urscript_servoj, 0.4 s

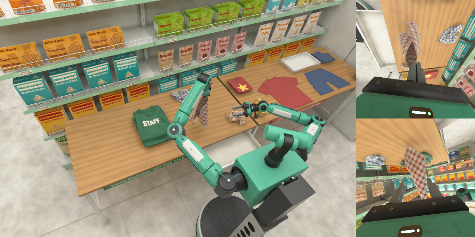R joints 54 68 -58 117 104 -32 -29, 583 -200 1070, 45 79 -41, -87 49 0, 60. L joints 95 18 -66 75 -93 98 137, 689 27 1233, 17 -26 -95, 96 -16 21, 2. Torso joints 670. Base. Camera -235 720 2359, 56 -30 -77, -43 -90 4
servoj([0.9401, 1.1795, -1.0200, 2.0452, 1.8137, -0.5543, -0.5132]) # right
rq_move(117) # right
servoj([1.6541, 0.3074, -1.1440, 1.3117, -1.6206, 1.7127, 2.3904]) # left
rq_move(250) # left
set_torso([0.670])
set_base([0.000, 0.000, 0.0000])

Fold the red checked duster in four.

servoj([1.6564, 0.3080, -1.1421, 1.3100, -1.6206, 1.7116, 2.3899]) # left
rq_move(247) # left
set_base([0.000, 0.000, -0.0003])
